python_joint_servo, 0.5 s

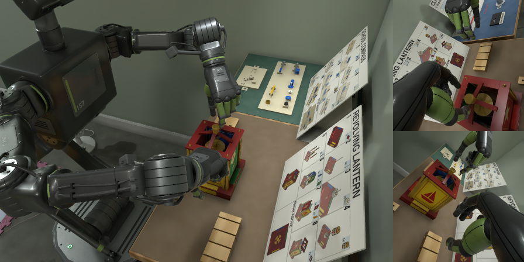R joints 99 42 -84 60 133 -80 -70, 577 -209 986, 12 20 -97, 4 98 21, 41, tips 15 19 124, 24 75 126, 7 75 125, -10 40 66, -22 39 60. L joints 91 20 -61 87 77 -82 18, 531 -7 1009, 2 -2 -100, -69 73 -3, 23, tips 15 -20 124, 15 -73 125, 7 -43 75, -10 -40 66, -22 -39 59. Torso joints 291. Base. Camera 747 -643 1540, -30 70 -65, 92 38 -2
right.servo_j([1.722, 0.740, -1.463, 1.046, 2.322, -1.389, -1.220])
right.gripper.move(0.041)
right.move_thumb(0.015, 0.019, 0.124)
right.move_index(0.024, 0.075, 0.126)
right.move_middle(0.007, 0.075, 0.125)
right.move_ring(-0.010, 0.040, 0.066)
right.move_little(-0.022, 0.039, 0.060)
left.servo_j([1.581, 0.353, -1.070, 1.518, 1.337, -1.432, 0.308])
left.gripper.move(0.023)
left.move_thumb(0.015, -0.020, 0.124)
left.move_index(0.015, -0.073, 0.125)
left.move_middle(0.007, -0.043, 0.075)
left.move_ring(-0.010, -0.040, 0.066)
left.move_little(-0.022, -0.039, 0.059)
torso.move(0.291)
base.move(0.000, 0.000, 0.000)

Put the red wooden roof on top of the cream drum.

right.servo_j([1.717, 0.742, -1.464, 1.050, 2.322, -1.384, -1.223])
right.move_index(0.024, 0.075, 0.125)
right.move_middle(0.007, 0.074, 0.125)
right.move_little(-0.021, 0.039, 0.059)
left.servo_j([1.574, 0.465, -0.999, 1.533, 1.474, -1.447, 0.108])
left.gripper.move(0.034)
left.move_thumb(0.015, -0.013, 0.124)
left.move_index(0.015, -0.081, 0.125)
left.move_middle(0.006, -0.044, 0.074)
left.move_ring(-0.010, -0.040, 0.065)
torso.move(0.294)
